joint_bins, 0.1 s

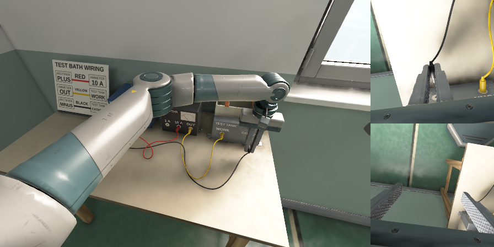R joints 109 61 -75 110 -69 116 -125, 488 -375 1113, 0 0 -100, 0 100 0, 128. L joints 89 -2 -90 73 89 -90 74, 620 -121 857, -1 1 -100, 1 100 1, 12. Torso joints 619. Base. Head 14 40. Camera 138 16 1354, 74 18 -65, 23 -97 0

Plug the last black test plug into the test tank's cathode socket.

128 128 128 128 128 128 128 255 128 127 128 124 128 128 125 0 128 128 128 128 128 128
